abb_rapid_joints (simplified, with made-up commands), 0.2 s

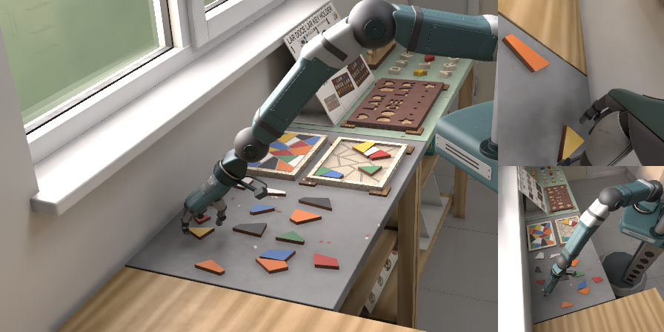R joints -66 68 72 -2 -33, 358 649 29, 36 1 -93, -2 100 0, 41, tips 15 8 124, 15 85 126, 6 44 75. Torso joints 661. Base. Camera -1030 974 866, 85 -28 -44, -34 -94 -8
MoveAbsJ [-65.7,68.1,71.8,-1.7,-32.7], v10, fine, tool0;
g_MoveTo 41.2;
Set_thumb [15.1,8.2,124.3];
Set_index [14.9,85.2,125.5];
Set_middle [6.4,43.7,74.6];
Set_torso [661.5];
Set_base [0.0,0.0,0.0];

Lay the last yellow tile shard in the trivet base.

MoveAbsJ [-65.2,69.0,68.8,2.6,-25.2], v100, fine, tool0;
g_MoveTo 41.3;
Set_index [14.9,85.4,125.5];
Set_middle [6.4,43.7,74.7];
Set_base [0.1,0.0,0.0];
